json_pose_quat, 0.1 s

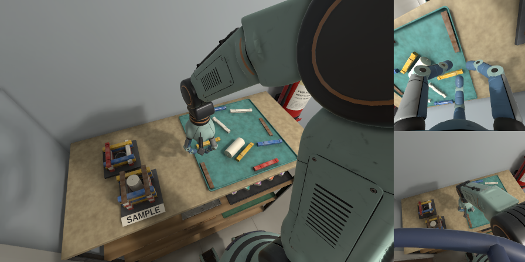R 363 42 1012, -1 -2 -100, 77 64 -2, 31, tips 0 -24 147, 20 12 146, -20 12 146. Base. Head -22 51. Camera 43 182 1533, 59 -23 -77, -37 -93 0
{"arm": {"position": [0.363, 0.042, 1.012], "rotation": [0.002, 0.424, 0.906, -0.011], "gripper": 0.031, "thumb": [0.000, -0.024, 0.147], "index": [0.020, 0.012, 0.146], "middle": [-0.020, 0.012, 0.146]}, "base": [0.000, 0.000, 0.000], "head": [-0.378, 0.886]}

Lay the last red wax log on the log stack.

{"arm": {"position": [0.343, -0.010, 1.013], "rotation": [0.006, 0.482, 0.876, -0.015], "gripper": 0.030, "thumb": [0.000, -0.024, 0.146], "index": [0.019, 0.012, 0.146]}, "head": [-0.377, 0.885]}
